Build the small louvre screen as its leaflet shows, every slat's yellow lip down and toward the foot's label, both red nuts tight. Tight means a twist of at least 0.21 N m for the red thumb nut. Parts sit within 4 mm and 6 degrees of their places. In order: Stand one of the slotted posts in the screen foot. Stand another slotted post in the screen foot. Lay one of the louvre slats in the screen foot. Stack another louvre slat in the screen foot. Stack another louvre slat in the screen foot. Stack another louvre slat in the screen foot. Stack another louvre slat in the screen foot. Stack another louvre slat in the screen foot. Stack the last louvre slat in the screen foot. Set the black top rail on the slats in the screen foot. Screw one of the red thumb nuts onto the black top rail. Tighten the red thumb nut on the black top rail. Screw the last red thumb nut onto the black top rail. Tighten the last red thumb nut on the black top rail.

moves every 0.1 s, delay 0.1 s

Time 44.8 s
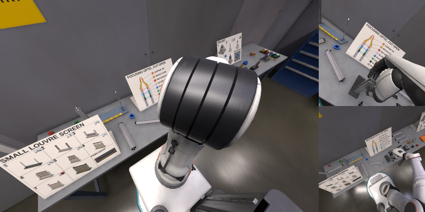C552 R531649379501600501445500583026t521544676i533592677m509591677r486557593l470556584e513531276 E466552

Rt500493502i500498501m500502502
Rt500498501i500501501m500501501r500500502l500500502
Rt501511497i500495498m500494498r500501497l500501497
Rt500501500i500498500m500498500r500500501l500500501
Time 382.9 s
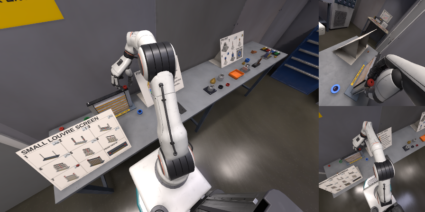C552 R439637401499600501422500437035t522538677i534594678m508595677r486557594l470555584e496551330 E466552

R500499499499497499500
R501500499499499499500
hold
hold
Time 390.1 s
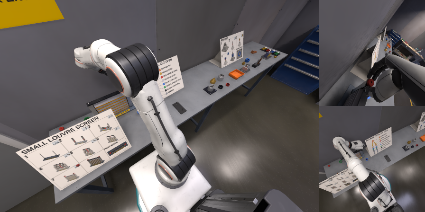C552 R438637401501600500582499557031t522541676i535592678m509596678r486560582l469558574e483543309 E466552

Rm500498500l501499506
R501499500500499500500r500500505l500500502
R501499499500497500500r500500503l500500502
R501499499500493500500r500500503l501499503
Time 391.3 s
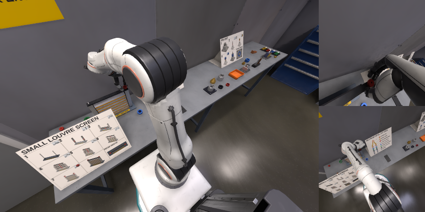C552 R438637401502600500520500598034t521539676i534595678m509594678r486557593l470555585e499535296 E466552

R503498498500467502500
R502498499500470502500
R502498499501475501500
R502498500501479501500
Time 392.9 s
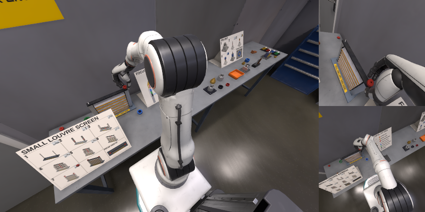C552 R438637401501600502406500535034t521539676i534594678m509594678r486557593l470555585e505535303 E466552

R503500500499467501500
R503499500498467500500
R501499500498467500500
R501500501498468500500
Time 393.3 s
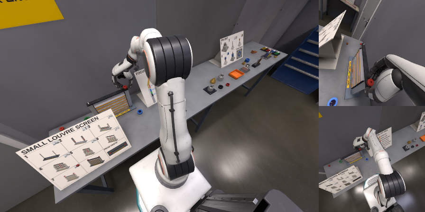C552 R439636401500600502400500491034t521539676i534594678m509594678r486557593l470555585e503539313 E466552

R501500500498469500500
R500500500498472500500
R500500500499477499500
R500500499499481499500
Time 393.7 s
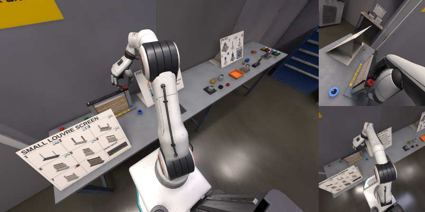C552 R438636401499600502414500449034t521539676i534594678m509594678r486557593l470555585e499547326 E466552

R500499499498487499500
R500499500498492499500
R501499500499496500500
R501500499
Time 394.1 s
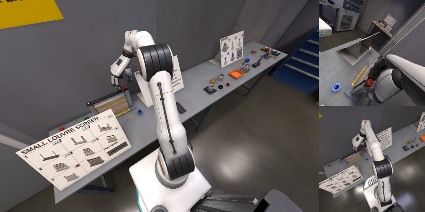C552 R439636401499600501425500434034t521539676i534594678m509594678r486557593l470555585e496552332 E466552

hold
hold
hold
Rt500503500i500497500m500497500
Rt500504500i500495500m500495500
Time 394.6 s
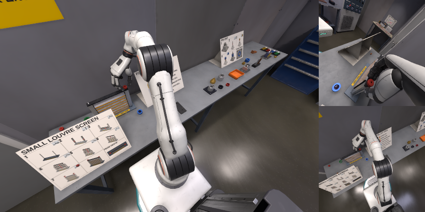C552 R439637401499600500425499434033t521539676i534594678m509594678r486557593l470555585e496552332 E466552

Rt500504500
Rt500504500i500495500m500501500
Rt500503500i500495500m500501500
Rt500504500i500495500
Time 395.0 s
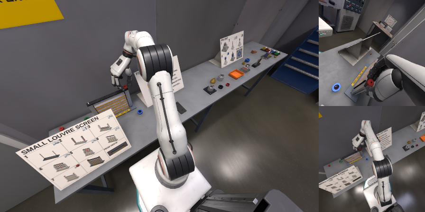C552 R438637401499600500425499434025t522544676i534588678m509592678r486557593l470555585e496552332 E466552

Rt500504500i499500500
Rt500504500
Rt500502499i499497499m500498499
Rt500505498i500493498m500496498r500501497l500500497
R500499499t501509497i499491498m500494498r500500496l501501496
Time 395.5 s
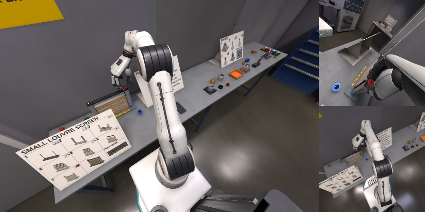C552 R439637401499600500425499434021t522547676i533587678m509592678r486557593l470555584e496552332 E466552

Rt501510497r500500496
Rr500500496l501501496
Rr500500496
Rr500501496l501501497
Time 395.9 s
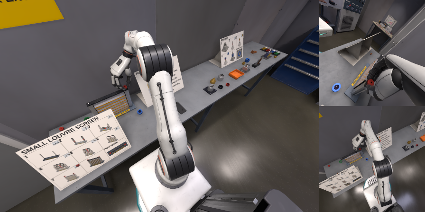C552 R438637401499600500425499434019t522548676i534585678m509590677r486557588l470557579e495552332 E466552

Rr499501496l500501497
hold
Rr499501496l500501497
hold
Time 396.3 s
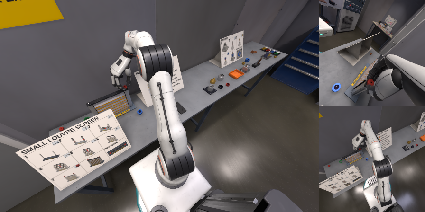C552 R438637401499600500425499434019t522548676i534585678m509590677r486558583l469558575e495552332 E466552

Rr500502497l500501497
R501499499500503500500
R500499499500507500500
R500500499500512500500i499494498r499502499
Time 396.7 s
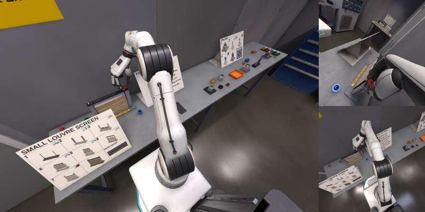C552 R438637401499600500423499436019t521548676i534585678m509590677r486560580l469559572e496552331 E466552

R500500498501517500500
R500500498501522500500t501511497
R501499499501526500500t501513497i499493498m499495499
R501499499501528501500t501515496m499495498
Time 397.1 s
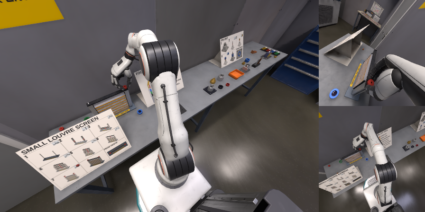C552 R438637401500600500408500461019t521547676i534585678m509590677r485561579l469559572e499547326 E466552

R500500498501529501500t502516496i499492498m499494498
R500500498501529500500t502515495i498492497
R500500499502528500500
R500500499502529500500
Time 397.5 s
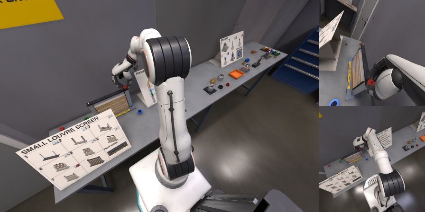C552 R438637401500600500401500510018t522548676i534584678m508589677r485561579l469559572e504538311 E466552

R500500499502529500500
R500500499502529500500
R500499499501528500500
R500499500501525500500
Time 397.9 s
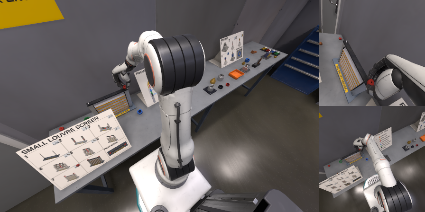C552 R438637401500600500412500548018t522549676i534585678m508590677r485561579l469559572e506535302 E466552

R501500500501523500500
R501500500501521499500
R501500501501519499500
R501500501501518499500
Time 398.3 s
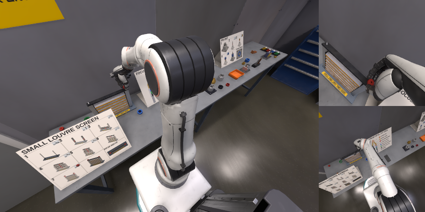C552 R439637401500600500434500575018t522549676i534585678m508590677r485561579l469559572e507533295 E466552

R500500500501517499500t499514496i498491497
R501500501501517499500
R501500501500518500500
R501500500500518500500
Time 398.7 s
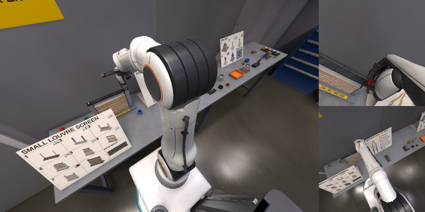C552 R438637401500600500460500592018t522548676i534585678m508589677r485561579l469559572e507533292 E466552

R501500500500519499500
R501500500500522499500
R502500500500524499500
R502500501500527499500
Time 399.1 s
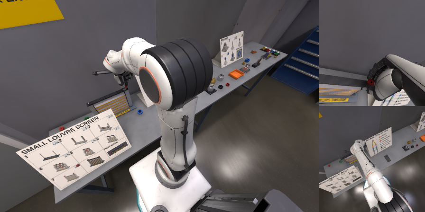C552 R438637401500600500491500600018t521548676i534585678m508590677r485561579l469559572e504533292 E466552

R501500501500529499500
R501499501500529499500
R501499501500530499500
R501499501500529499500
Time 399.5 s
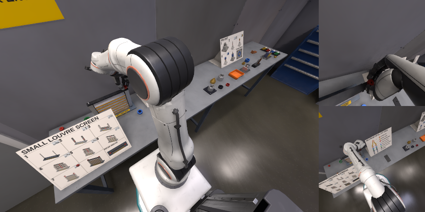C552 R438637401500600500535500594018t521548676i534585678m508589677r485561579l469559572e497535297 E466552

R501499501499529499500
R501500501499528499500
R501500500499525499500
R502500500499521500500
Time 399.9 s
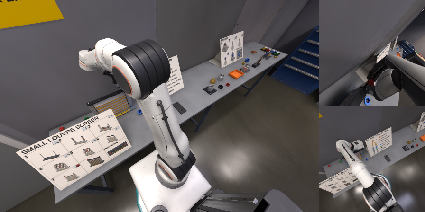C552 R438637401501600500571499571018t520548676i534584677m508590677r485561579l469559572e488540305 E466552

R502500500499516500500
R502500499499510499500
R502500499499506499500
hold
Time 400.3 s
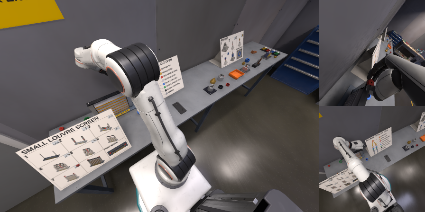C552 R438637401501600500582499557018t520548676i534584677m508590677r485561579l469559572e484543309 E466552

hold
Rt501512496i499494498m500496498
Rt500505499i500498500m500498500
Rt500499500i500501500m500501500
Rt500499500m500501500
Rt500498500i500502500m500502500
Rt500498500i500502500m500503500
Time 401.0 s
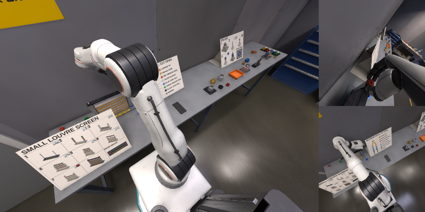C552 R439637401501600500583499556021t521546676i534586678m508591678r485561579l469559572e483543309 E466552

Rt500495500i500506500m500505500r500499501l500499501
Rt500495500i500507500m500503500r500498506l501498505
Rt501496500m501500500r500498505l501498504
Rr500498509l501498507
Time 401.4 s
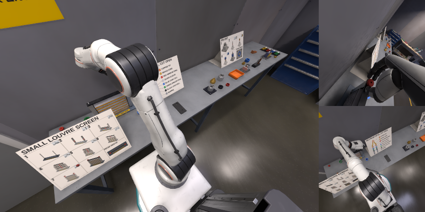C552 R439637401501600499583499556032t520541676i534593678m508595678r486559583l469558575e483543309 E466552

hold
R501499499500498501500r500499506l500500504
R501499499500495501500l501500502
R502499499500491500500r500500503l501500502
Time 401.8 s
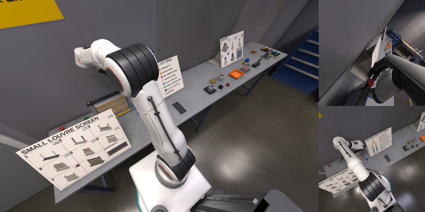C552 R439637401501600499581500558033t521540676i534594678m509594677r486557591l469556581e484542308 E466552

R501500499500486500500l501500502
R501499499500480500500t500499500l500500502
R501499499501475500500
R501498498501471501500
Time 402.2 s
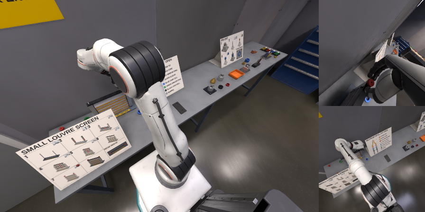C552 R439637401502600499564500577034t521539676i534594678m509594677r486557594l469556584e490539303 E466552

R502498498500469501500
R503498498500468501500
R503498498501467501500
R502498498501467501500
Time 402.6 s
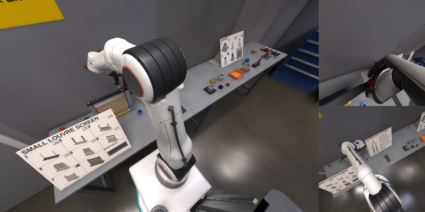C552 R439637401502600499521500598034t521539676i534594678m509594677r486557594l469556584e500534295 E466552

R502498498500468501500
R502498499500473502500
R502498500501478502500
R502498500501480501500
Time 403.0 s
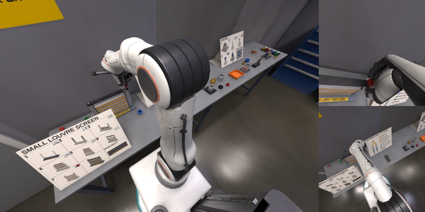C552 R438637401502600500480501598034t521539676i534594678m509594677r486557594l469556584e505533292 E466552

R502499500500481501500
R502499500500483501500
R502499500500483501500
R502498500499482501500
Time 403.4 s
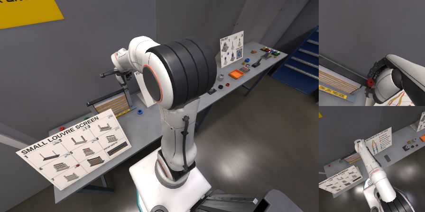C552 R439637401502600501449500586034t521539676i534594678m509594677r486557594l469556584e507533292 E466552

R502499500499482501500
R501500500499481501500
R501500499499481501500
R501499499500479501500
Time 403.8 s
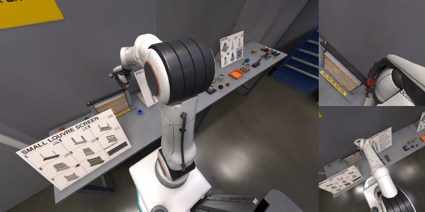C552 R439637401502600501430501571034t521539676i534594678m509594677r486557594l469556584e507533295 E466552

R501499499500476501500
R501500500499473501500
R501500501498470501500
R502500501498468501500
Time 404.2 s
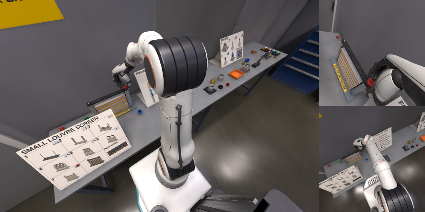C552 R439637401501600502409500541034t521539676i534594678m509594677r486557594l469556584e506535301 E466552

R502499500499467501500
R502499499499466501500
R502499499498467500500
R501500500498468500500
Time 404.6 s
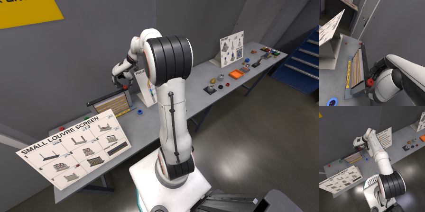C552 R439637401499600503401500486034t521539676i534594678m509594677r486557594l469556584e502542318 E466552

R500501501498471500500
R500500500498474499500
R501499500498479499500
R501499500499484499500
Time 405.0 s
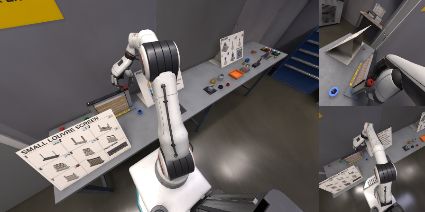C552 R439637401499600502416500446034t521539676i534594678m509594678r486557594l469556584e497549328 E466552

R500500499499489499500
R499500499499494499500
R500499499499497500500
R500499499499499500500
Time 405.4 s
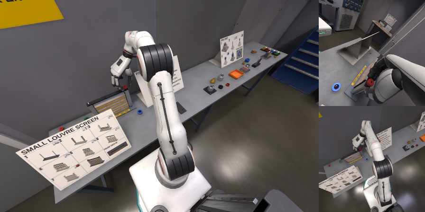C552 R439637401499600501425500434034t521539676i534594678m509594678r486557594l469556584e496552332 E466552

hold
hold
hold
Rt500502500i500497500m500497500
R501499498t500504500i500495500m500496500
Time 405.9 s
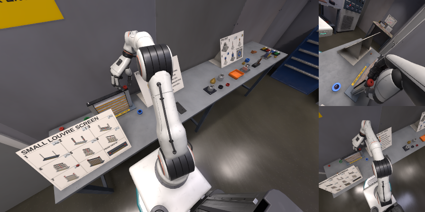C552 R438637401499600500425500434034t521539676i534594678m509594678r486557594l469556584e495552332 E466552

R501500498m500496500
Rt500503500i500495500m500501500
Rt500503500i500495500m500501500
Rt500503500i500495500
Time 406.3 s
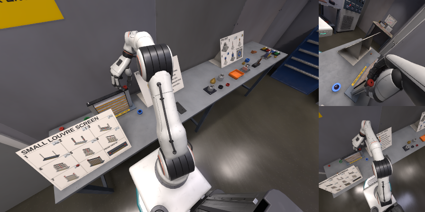C552 R438637401499600500425499434026t521543676i534589678m509591678r486557594l469556584e495552332 E466552

Rt500503500i500495500
Rt500503500i499500500
Rt500503500
Rt500499500i499497499
Rt501505498i499492498m500496499r500500498l501500499
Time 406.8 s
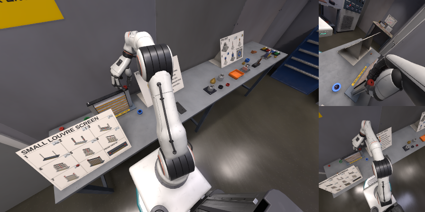C552 R438637401499600500425499434021t521546676i534585678m509592678r486557594l469556584e495552332 E466552

Rt501510497i499491498m500494498r500500496l501501496
Rt501511497r500500496
Rt501513497i498492498m499495498r500500496l501501496
Rt501511497m499496498r500500496l501501497
Rt501509498i499493498r500501496l501501497
